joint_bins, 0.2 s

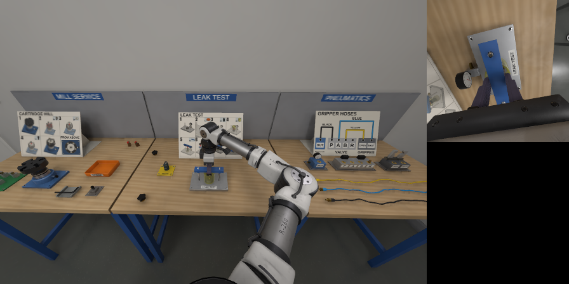R joints 45 89 -85 94 90 -94 -40, 783 21 95, 1 1 -100, -100 2 -1, 30. Torso joints 681. Base. Head 0 34. Camera 259 0 620, 82 0 -57, 0 -100 0

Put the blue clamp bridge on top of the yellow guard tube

128 128 128 128 128 128 128 115 128 128 128 128 128 128
